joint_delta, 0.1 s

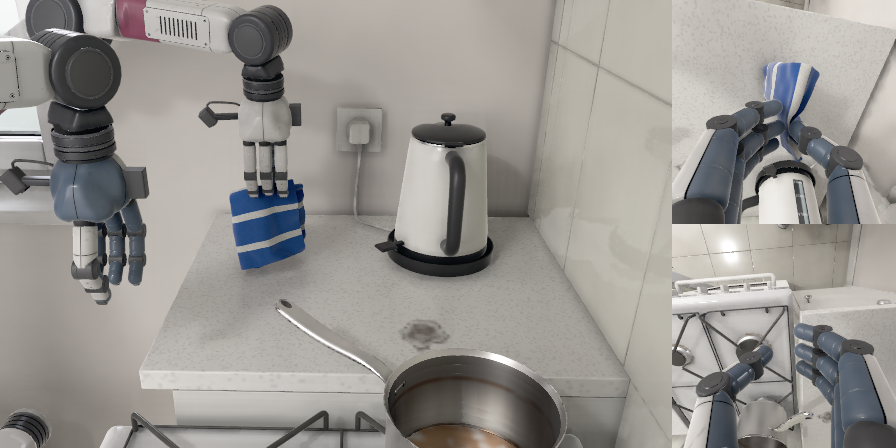R joints 155 34 56 95 127 85 138, 574 -189 1063, 1 0 -100, 0 100 0, 22, tips 0 -21 145, 23 19 146, 0 19 146, -23 19 147. L joints 146 -5 21 45 -19 -87 -68, 716 131 1055, -1 11 -99, -5 99 11, 3, tips 0 14 145, 23 -11 147, 0 -6 146, -23 -11 147. Torso joints 119. Camera 843 -807 1416, -2 91 -41, 100 2 0

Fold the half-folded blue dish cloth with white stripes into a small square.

R500500500500500500500499t500499501i500500500m500500500r500500500 L504501495506509506533498t500499500i500500500m500501499r500501500
